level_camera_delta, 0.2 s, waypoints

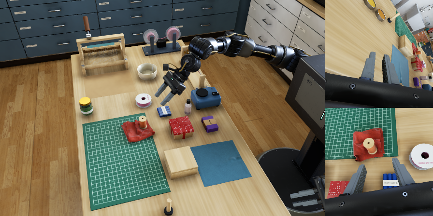R -9 876 1004, -63 72 -29, -42 0 91, 54. L 440 887 506, -90 43 3, -25 -59 77, 16. Camera 1816, 0 68 73, 100 0 0

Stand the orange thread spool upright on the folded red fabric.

done
